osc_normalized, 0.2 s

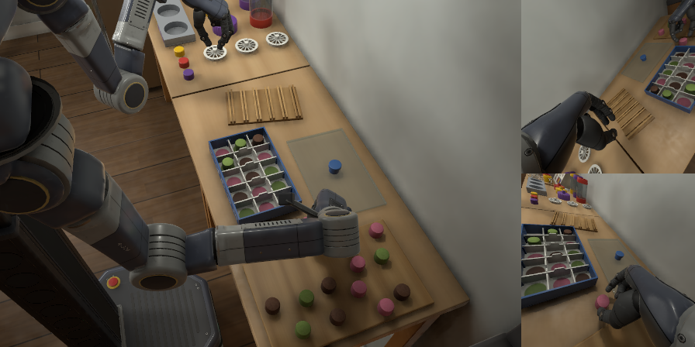R 496 -129 41, -22 24 -95, 67 74 4, 19, tips 15 23 124, 15 71 125, 6 44 75, -10 40 66, -22 39 60. L 399 325 211, 0 0 -100, -94 33 0, 13, tips 15 -33 124, 24 -61 126, 6 -61 126, -10 -40 66, -22 -39 59. Base. Camera 249 -578 852, 18 59 -79, 96 -29 0

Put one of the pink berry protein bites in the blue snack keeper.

[0.004, 0.002, -0.044, 0.000, 0.000, 0.000, 0.57, 0.000, 0.000, 0.000, 0.000, 0.000, 0.000, 0.000, 0.000, 0.000, 0.000, 0.000, 0.000, 0.000, 0.000, 0.000, 0.000, 0.000, 0.000, 0.000, 0.000, 0.000, 0.72, 0.000, 0.000, 0.000, 0.000, 0.000, 0.000, 0.000, 0.000, 0.000, 0.000, 0.000, 0.000, 0.000, 0.000, 0.000, 0.000, 0.000, 0.000]
